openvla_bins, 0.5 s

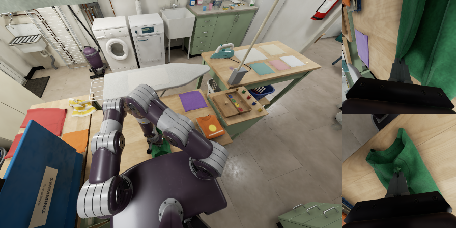R -86 217 808, 14 56 82, -99 3 15, 3. L -127 17 955, 63 22 74, -71 55 44, 3. Base. Camera 1642, 0 -55 -83

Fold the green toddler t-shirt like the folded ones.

128 130 130 134 127 126 51 127 128 128 128 128 128 59 128 128 128
